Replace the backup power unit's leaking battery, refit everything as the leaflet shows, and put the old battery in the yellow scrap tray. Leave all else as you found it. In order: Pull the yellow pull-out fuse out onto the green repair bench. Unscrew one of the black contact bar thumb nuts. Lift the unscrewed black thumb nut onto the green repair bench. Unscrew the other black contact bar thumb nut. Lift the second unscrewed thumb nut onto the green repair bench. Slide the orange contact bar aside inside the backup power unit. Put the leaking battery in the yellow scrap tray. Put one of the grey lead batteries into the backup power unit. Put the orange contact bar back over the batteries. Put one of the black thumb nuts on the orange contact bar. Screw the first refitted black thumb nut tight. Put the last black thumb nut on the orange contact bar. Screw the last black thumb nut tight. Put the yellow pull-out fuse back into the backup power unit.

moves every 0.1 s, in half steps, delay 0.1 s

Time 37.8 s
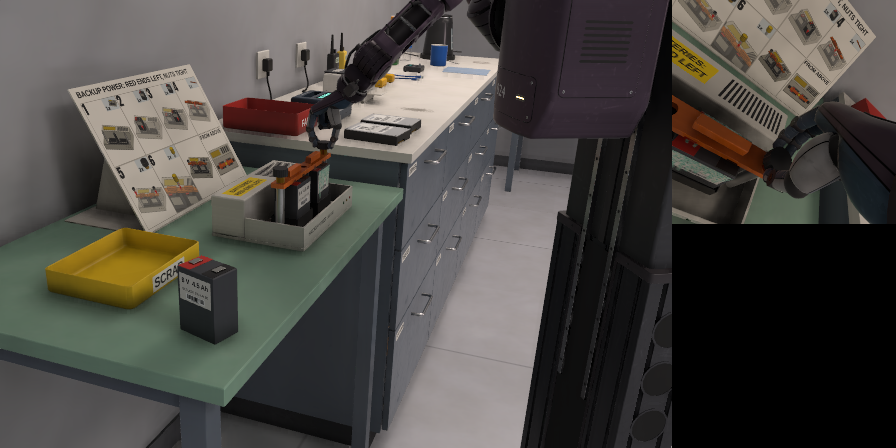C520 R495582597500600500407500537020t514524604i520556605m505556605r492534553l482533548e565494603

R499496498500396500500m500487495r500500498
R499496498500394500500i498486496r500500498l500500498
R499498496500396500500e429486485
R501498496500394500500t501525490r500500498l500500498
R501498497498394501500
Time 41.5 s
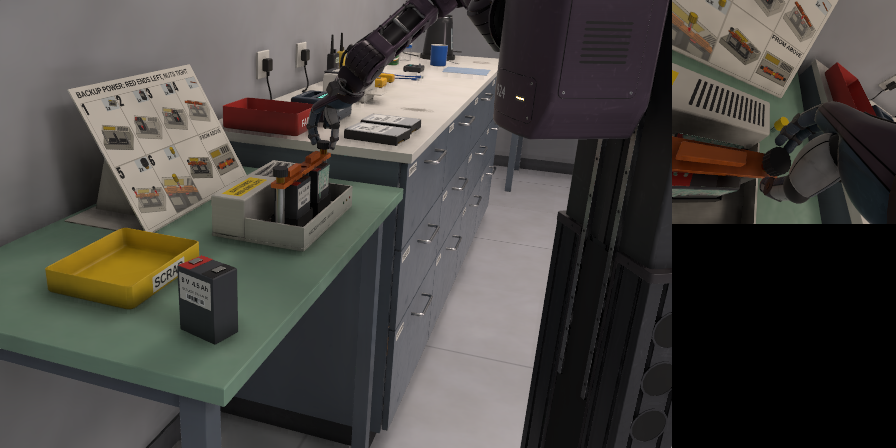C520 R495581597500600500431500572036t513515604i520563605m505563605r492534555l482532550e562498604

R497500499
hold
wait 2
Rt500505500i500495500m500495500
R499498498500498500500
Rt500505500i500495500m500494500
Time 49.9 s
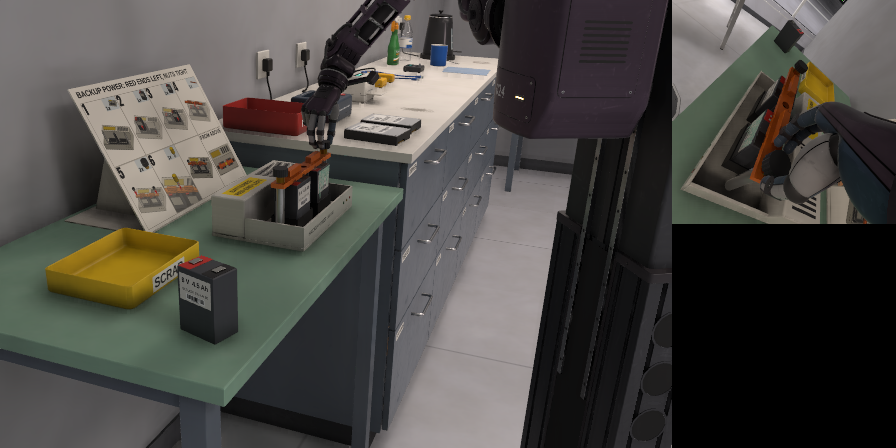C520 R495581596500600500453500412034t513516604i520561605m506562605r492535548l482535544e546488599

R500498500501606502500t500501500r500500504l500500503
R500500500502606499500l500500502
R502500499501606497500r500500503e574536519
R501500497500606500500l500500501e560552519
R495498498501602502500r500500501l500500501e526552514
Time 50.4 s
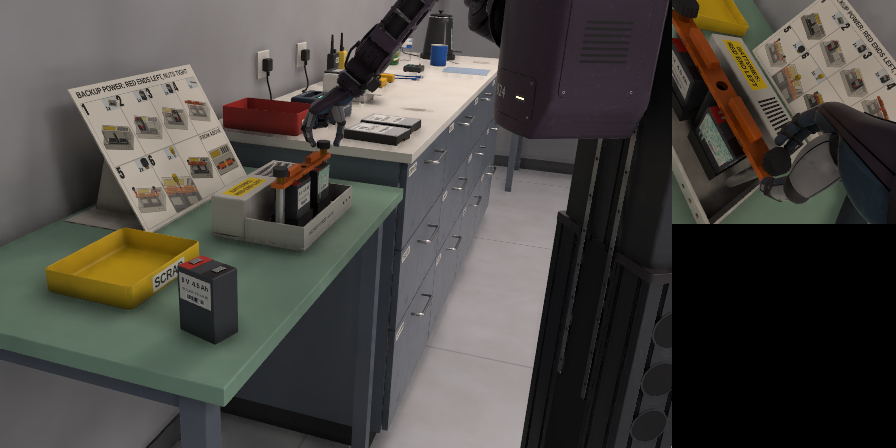C520 R496581597501600500400501499036t513515604i520563605m506563605r492534555l482533549e562487601

R493498498503594501500
R496500499502578499500
R496500499502558499500
R497500499503532501500
hold
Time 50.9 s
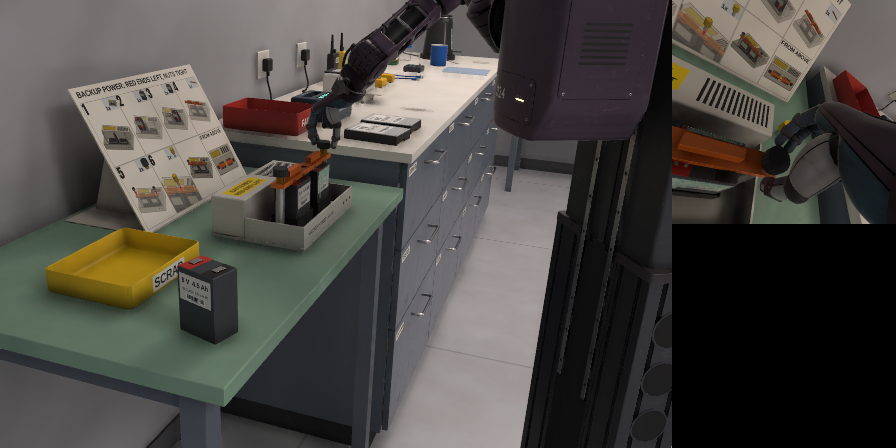C520 R496581597501600499425501566036t513515604i520563605m506563605r492534555l482533550e563497603

hold
hold
Rt500505500i500496500m500495500
R497500499500498500500
R499500498500496500500i500496500m500495500
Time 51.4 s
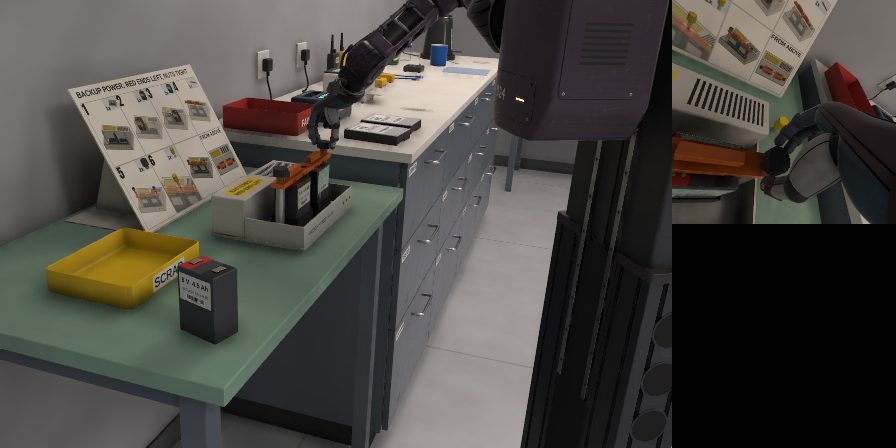C520 R496581597500600500431500572031t513517604i520561605m506561605r492534555l482533550e562498604

R499500498500496500500t500504500i500496500m500495500
R499498496500494500500t500504500i500496500m500495500
R501498496500486500500t500501500i500496500m499500500
R501498496500466500500i499500500m500499499
R501498496500442500500t501511497i499496499m500494498r500500499l500500499
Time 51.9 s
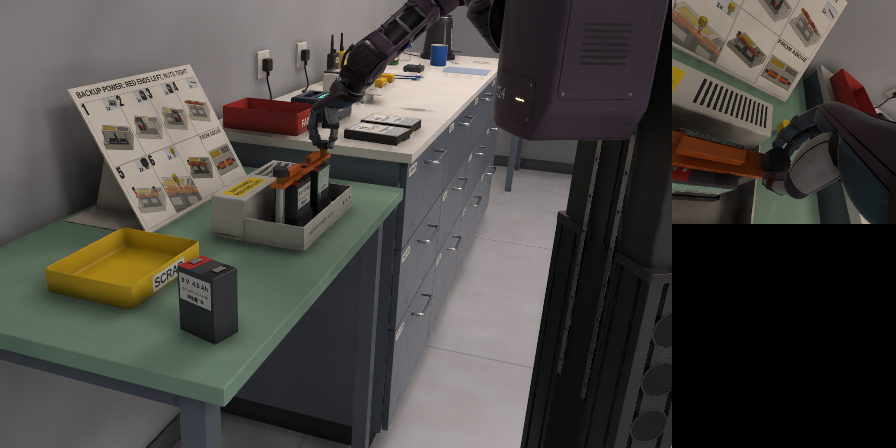C520 R495581597500600500425500566024t513520605i521557605m505557606r492534555l482533550e563497603

R501498497500420500500t501520494i498491498m500489496r500500497l500500498
R501498497500404500500t501522493i499489497m500488496l501500498
R501498497500400500500t501523492i498488497m499487495l501500498
R499498498500398500500t501523491i498487496r500500498l501501498
R499498498501398502500r500500498
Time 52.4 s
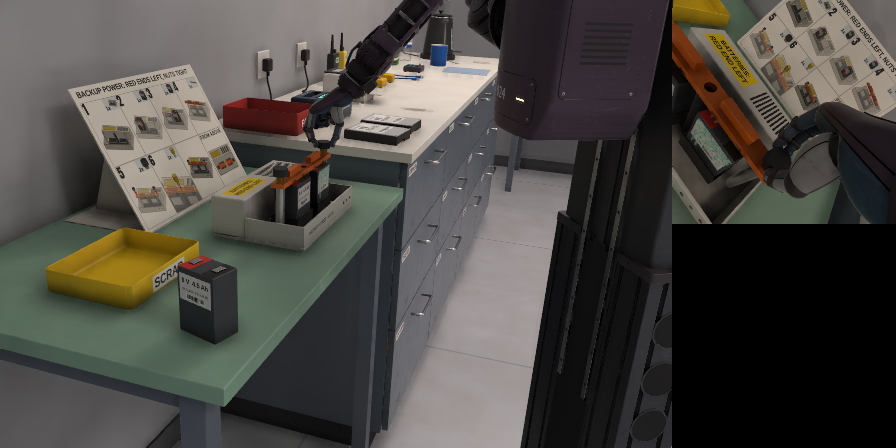C520 R495581597500600500400500493021t514523604i520556605m505556605r492534553l483533548e563488601

R499498498500396500500r500500498l500500498
R501498497500396500500
R501498497499396498500t500524491i499488496m501488495r500500498l500500498
R501498497499400498500
R501498497500406500500e475558509
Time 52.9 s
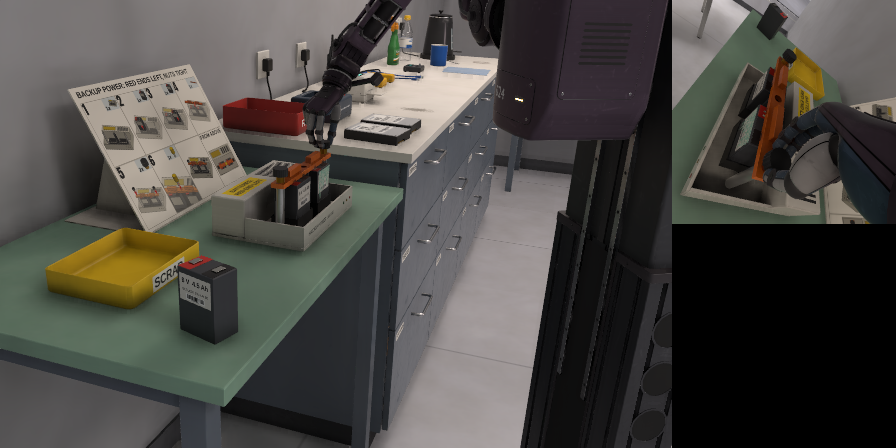C520 R495581597500600500448500414020t513523604i520556605m505556605r492534550l482533545e546487598

R501498497500422500500r500501498l500501498
R501498497500442500500
R501500497500468500500
R501500497500488500500
hold
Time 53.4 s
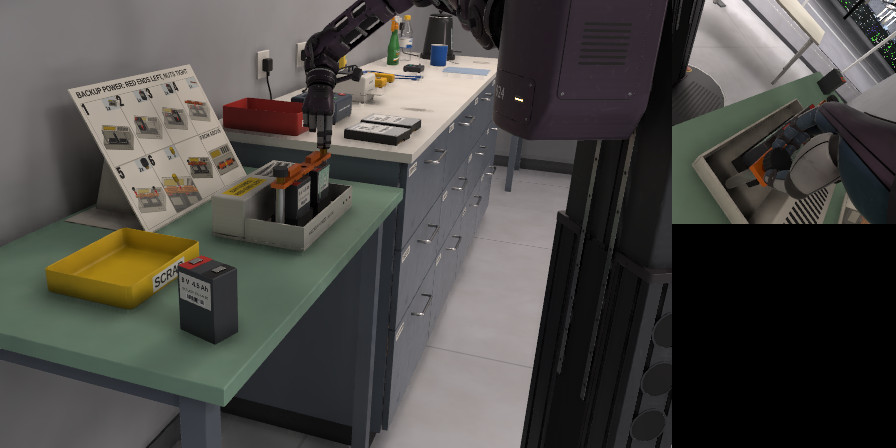C520 R495581597500600500500500400020t513523604i520555605m505556605r492535548l482535543e542498600

Ri498489497r500501499l500501500
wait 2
R501498497502504499500t501514496i499494498m500493497
R501498497502510499500t500501500i500499500m500499500l500499500
R501498496500532500500t500498500i500502500m500502500r500499500
R501498496501558502500t500496500i500504500m500504500
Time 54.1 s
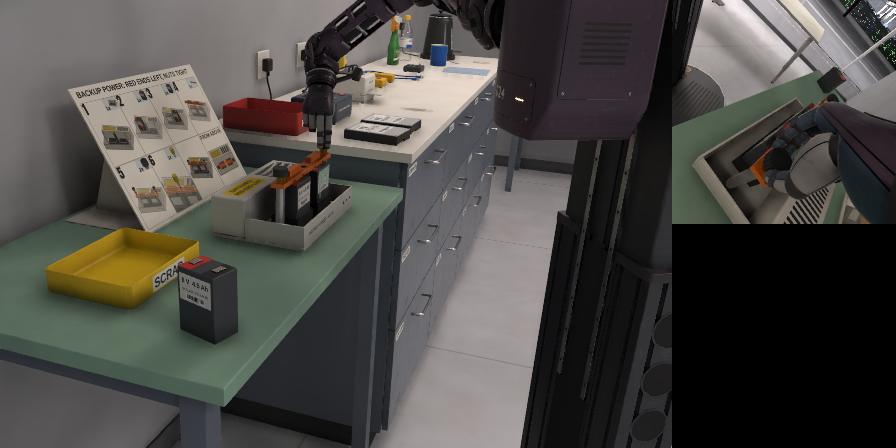C520 R495581597500600500496500400021t512522604i520556605m505557605r492536547l482535543e542498600

R501498497501582502500t501494500i500507500m500507500r500500501l500500501
R501496497500596500500t501494500i500506500r500499505l500500503
R499496498500604500500t501497500i500503500m500503500r500500504l500499503
R497498499500606500500i500501500r500499503l501498504
R497498499501606502500r500500502l500499503
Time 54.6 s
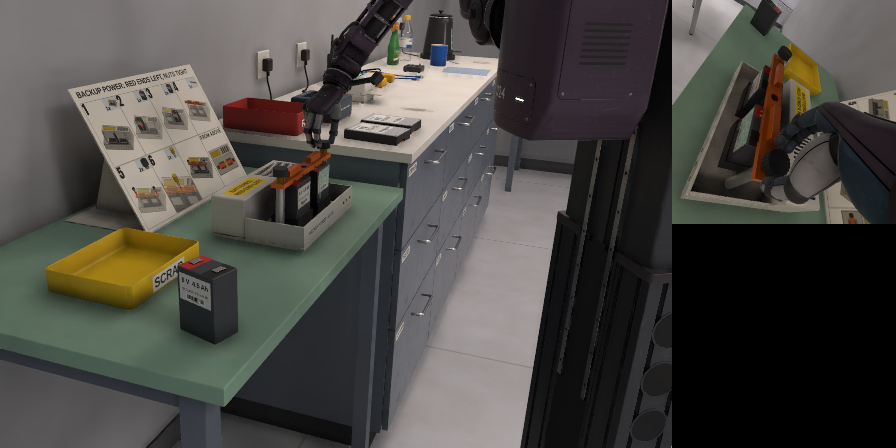C520 R495581597500600500430500429036t512515604i520563605m505564605r492534550l481534545e548486598

R499498498500606500500l500500502
R503500497499606498500r500500502l500500501e575536520
R501502497500604500500r500500503l501500502e558552522
R497500497503600501500e527552516
R493496498503594501500
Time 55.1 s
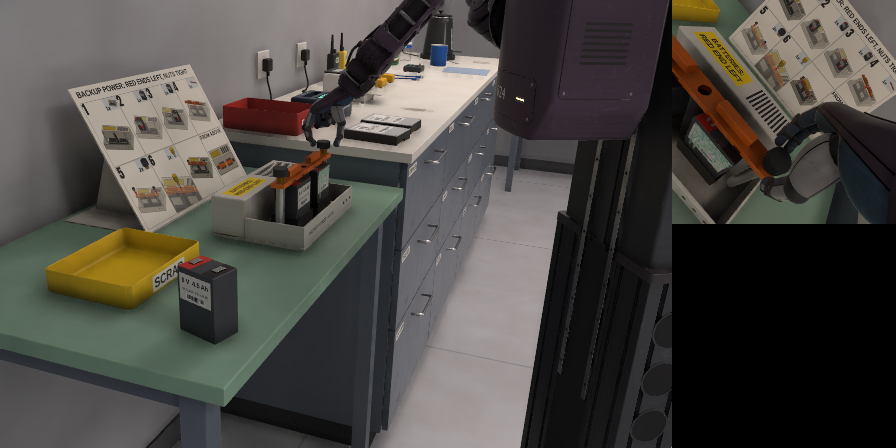C520 R496581597501600499402501518036t513515604i520563605m505563605r492534554l482533549e565489602

R495498498502578499500
R497498497502558499500
R497498499503532501500
hold
hold
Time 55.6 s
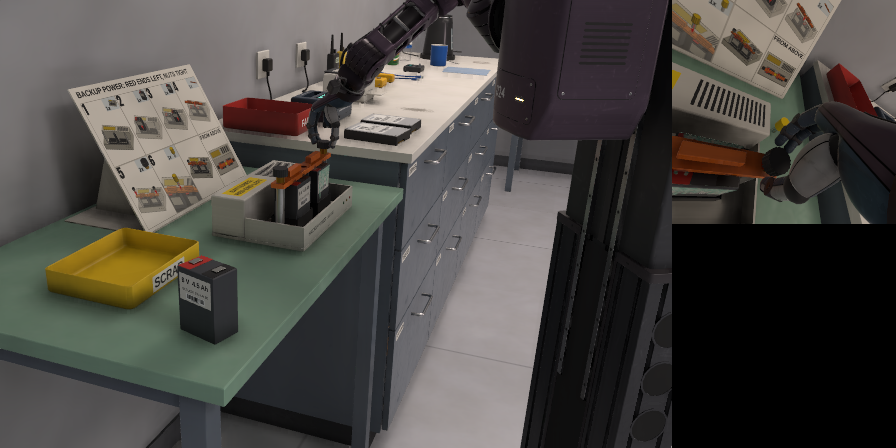C520 R495581597500600500431500572036t513515604i520563605m505563605r492534555l482533550e562498604

hold
Rt500505500i500495500m500495500
R499502498500498500500
R499502498500496500500i500495500m500495500
R499500498500496500500t500504500i500495500m500495500
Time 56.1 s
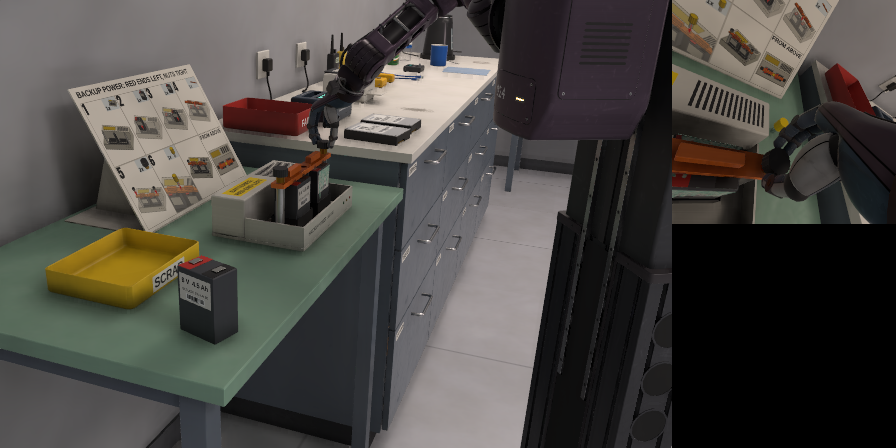C520 R495581597500600500430500572027t513519604i520559605m505559605r492534555l482533550e562498603

R499498498500494500500i500495500m500495500
R499500498500486500500t500501500i500495500m500497500
R499500498500466500500t500508498i499496499m500496498
R501500496500442500500t501519494i499492497m500492496r500500498l500500498
R501500496500420500500t502527490i498488495m499488494
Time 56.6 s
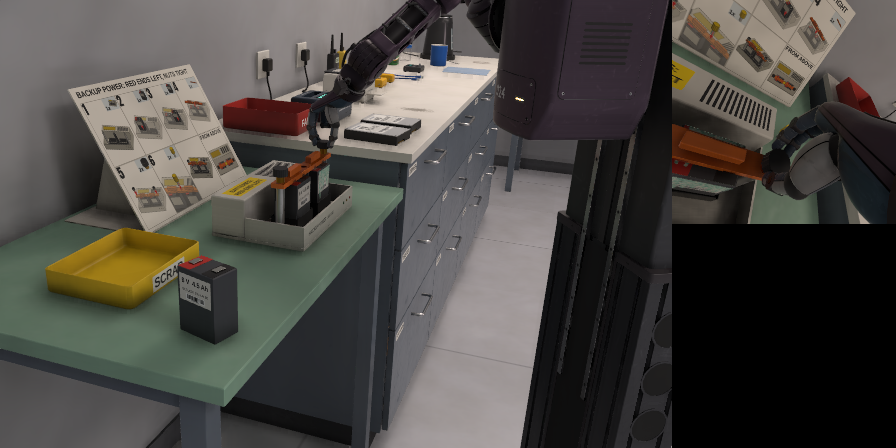C520 R495581597500600500418500557022t513521604i520555606m505556605r492534555l482533550e563496603

R501500497500406500500t502525491m499488495r500500498
R501498497500398500500t502525491i498487496m499487495r500500498l500500498
R499498498500396500500r500500498
R497498499501394502500i498486496r500500498l501500498
R499498496500394500500e433500490
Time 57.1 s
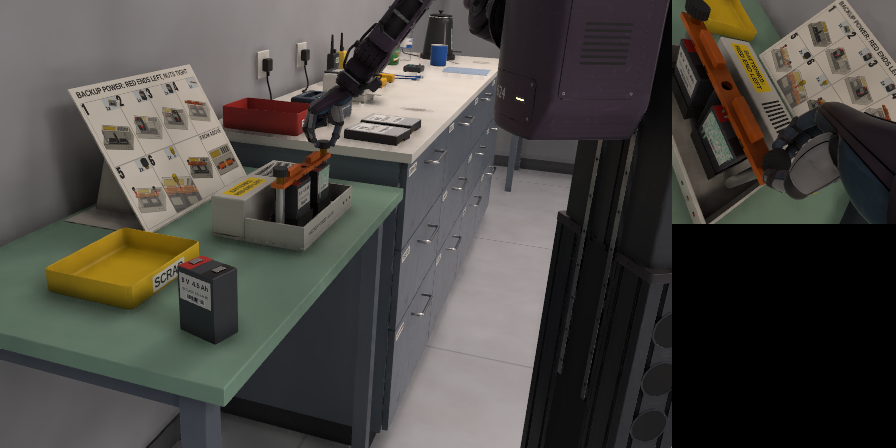C520 R495581597500600501402500482020t514523604i520555605m504555605r492534552l482533547e558485600

R501498497500396500500t500525491r500500498l500501498e449524499
R501498497499396498500
R499498498500400500500
R499500498500408500500m501489495r499501498l500500498
R502500499500424500500
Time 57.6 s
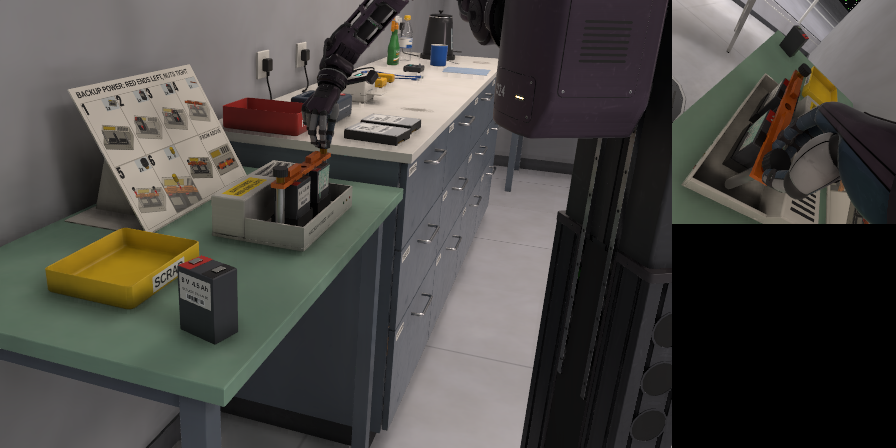C520 R495581597499600500466500406020t514522604i520554605m504554605r492534549l482534545e545490599

R502500499500444500500
R502500499502470499500
R502500499502490499500t500525490m500488495r500501499l500501500
hold
hold
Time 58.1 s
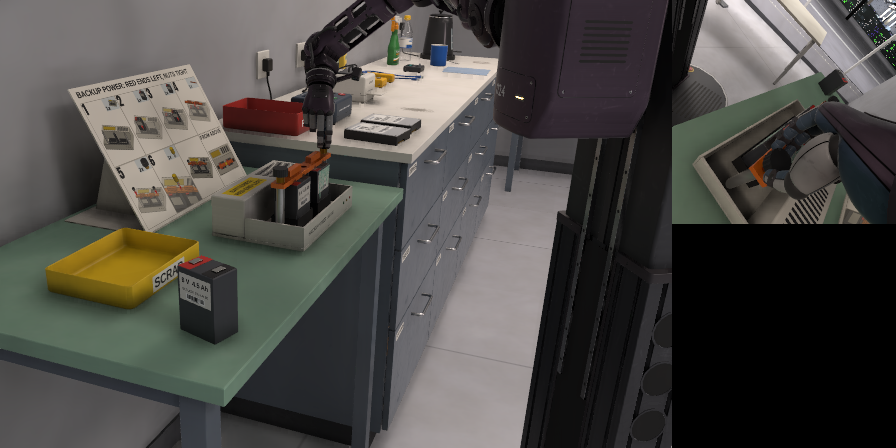C520 R495581597500600500500500400020t513523604i520554605m505555605r491535547l482535543e542498600

R499500498500504500500t500519494i498491497m500490496
R499500498500510500500t500506499i499497499m500496499
R499498496500532500500t500499500i500501500m500501500
R499498496500558500500t501497500i500503500m500503500
R499498496500582500500t501496500i500505500m500505500
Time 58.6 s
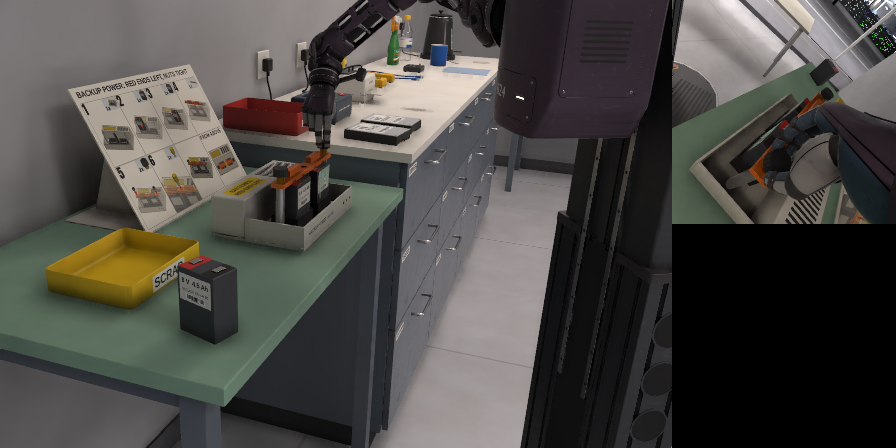C520 R495581597500600500483500401023t512521604i520556605m505557605r491536547l482535543e542496600

R501498497500598500500t501494500i500508500m500507500r500499504l500499501
R501498497501604502500t501494500i500506500m500505500r500499503l500498504
R501498497501606502500t500497500i500503500m501502500r500499506l500499503
R499498498500608500500
R501498497500608500500t500501500r500499504l501499502
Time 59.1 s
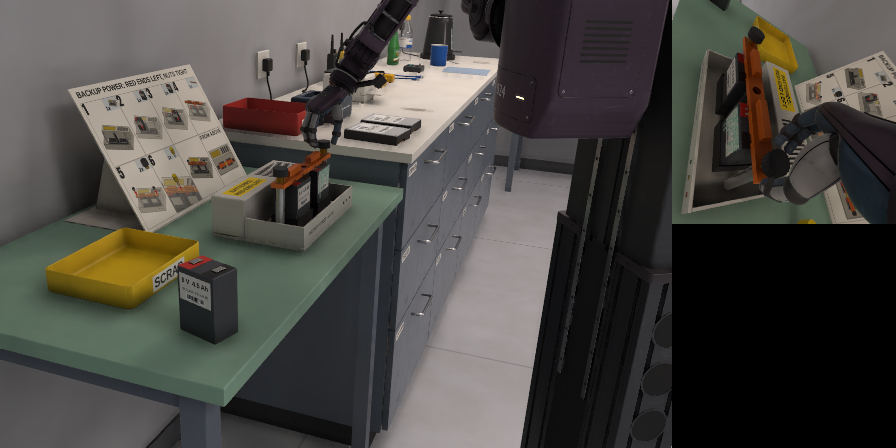C520 R495581597499600500412500452037t513514604i520564605m505563605r492534552l482533546e551484599

R501500497501606497500r500500502l501499503e574536519
R501502496499602498500e553552518
R497498497503600501500r500500501e524550515
R495496498503594501500l500500501
R494498500503578501500
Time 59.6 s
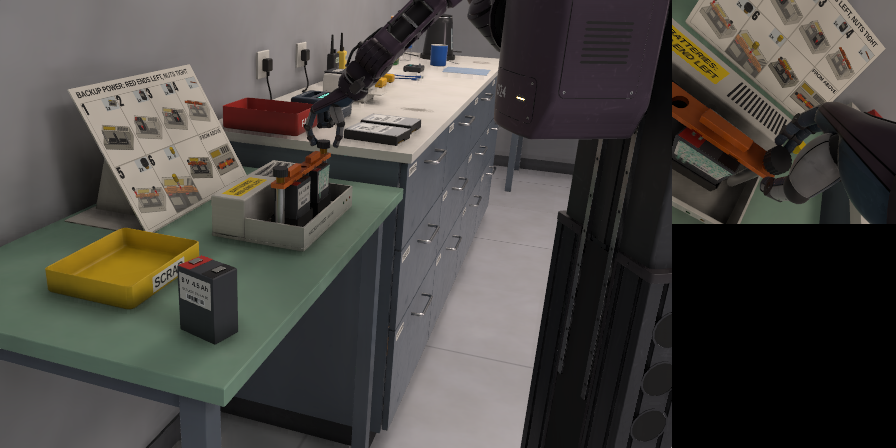C520 R496581597501600500410501543036t513515604i520563605m506563605r492534555l482532549e566492603

R494500500503560501500
R496500499502532499500
R497500499502510499500
R499498498
hold
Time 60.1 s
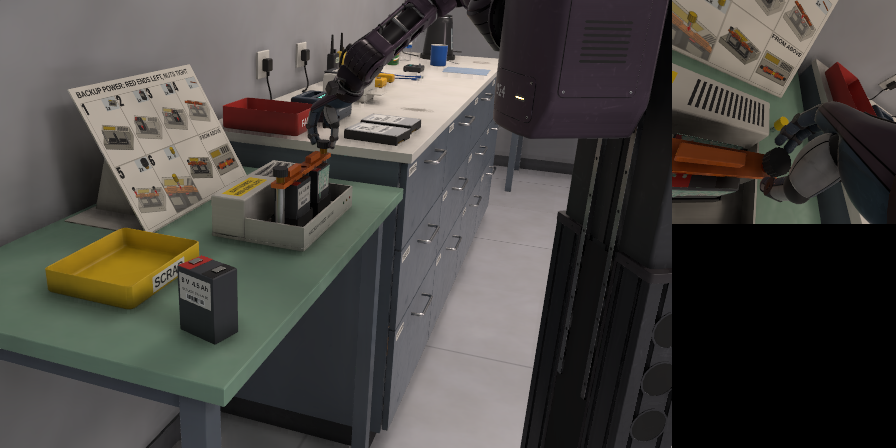C520 R495581597501600500431500573036t513515604i520563605m506563605r492534556l482532550e562498604

Rt500505500i500495500m500495500
R499500498
R499502498500498500500i500495500m500495500
R499500498500496500500t500504500i500495500m500495500
R501500497500496500500i500495500m500497500
